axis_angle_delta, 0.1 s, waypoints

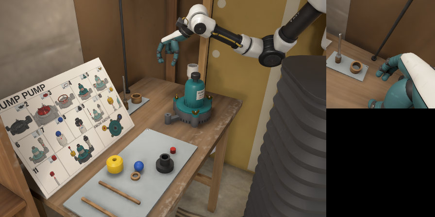R 500 -390 1008, 11 17 -98, 86 -51 0, 45, tips 15 17 124, 23 77 125, 6 77 125, -10 40 66, -22 39 60. Base. Camera 441 643 1410, 6 -85 -52, -100 -7 0

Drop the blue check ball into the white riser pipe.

position: 1.0 0.5 -0.7; rotation: 0.08 -0.06 -1.00 7.5; gripper: 4.5; thumb: 0.0 -0.1 0.0; index: 0.0 -0.1 0.0; middle: 0.0 0.1 0.0; ring: -0.1 0.0 0.0; little: 0.0 0.0 -0.1
base: 0.0 0.0 0.0
